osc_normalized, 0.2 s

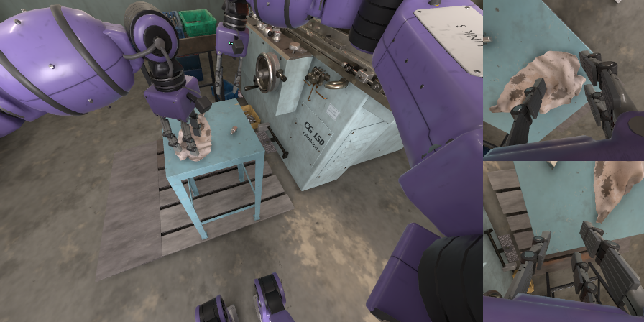R 747 -157 893, -1 19 -98, 35 92 18, 42. L 564 8 860, 0 0 -100, -81 59 0, 60. Camera 210 -24 1200, 55 -19 -81, -33 -95 0

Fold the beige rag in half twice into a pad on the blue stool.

[-0.015, 0.065, -0.001, -0.032, -0.004, 0.000, 0.35, 0.002, 0.007, 0.019, 0.001, 0.001, -0.217, 0.07]
